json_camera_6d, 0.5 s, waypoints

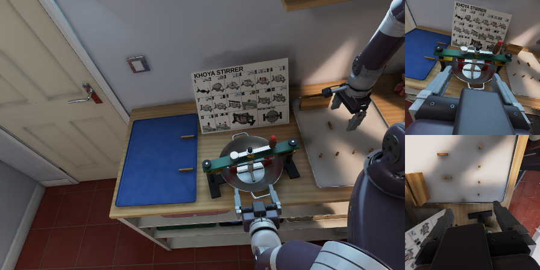R 497 -65 831, 16 58 80, 18 78 -60, 94. L 158 176 725, 2 -51 86, 98 -14 -11, 94. Base. Camera 937, -18 -57 -80
{"right": {"position": [0.497, -0.065, 0.831], "rotation": [0.969, -0.245, -0.021, 0.183, 0.779, -0.599], "gripper": 0.094}, "left": {"position": [0.158, 0.176, 0.725], "rotation": [-0.179, -0.846, -0.502, 0.984, -0.143, -0.110], "gripper": 0.094}, "base": [0.000, 0.000, 0.000]}

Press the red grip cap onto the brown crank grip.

{"right": {"position": [0.570, -0.075, 0.853], "rotation": [0.967, -0.252, -0.031, 0.184, 0.780, -0.598], "gripper": 0.094}, "left": {"position": [0.159, 0.176, 0.724], "rotation": [-0.180, -0.847, -0.501, 0.983, -0.144, -0.110], "gripper": 0.094}, "base": [0.000, 0.000, 0.000]}
